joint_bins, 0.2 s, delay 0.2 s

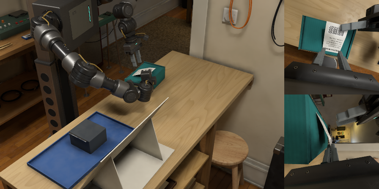R joints 76 30 -112 69 19 64 -22, 565 -62 963, -28 96 -7, -19 2 98, 0. L joints 112 -5 -107 104 -70 3 14, 478 -30 992, 25 -2 -97, -8 -100 0, 40. Torso joints 729. Base. Camera 1173 -1489 1879, -34 75 -56, 91 41 -1

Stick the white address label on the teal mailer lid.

127 127 128 126 128 129 127 0 123 128 126 124 130 129 124 92 128 128 128 128
